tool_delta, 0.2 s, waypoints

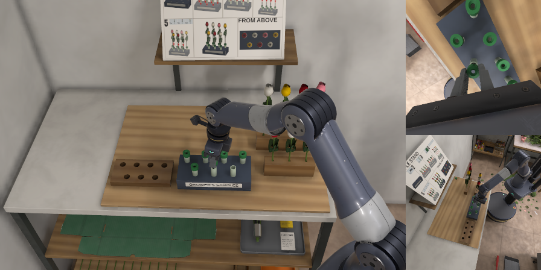R -15 1079 924, -11 99 4, 32 0 95, 23. Base. Camera 2014, -3 72 69, 100 5 0

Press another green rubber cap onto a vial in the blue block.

R499500510500500500477 B500500500
